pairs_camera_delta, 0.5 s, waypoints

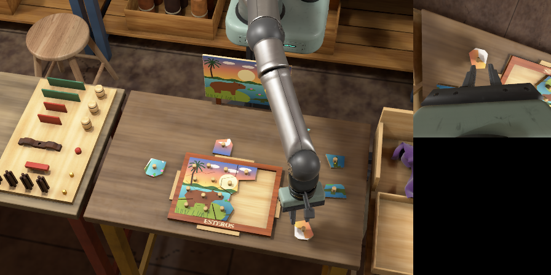R 250 217 1578, 7 67 74, -98 17 -6, 28. Base. Camera 1480, -5 -58 -81

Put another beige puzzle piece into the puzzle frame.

position x=+10 y=+18 z=+5 rotation rx=-2.7 ry=+2.3 rz=+2.8 | base forward=+0 left=+1 turn_left=+0.0
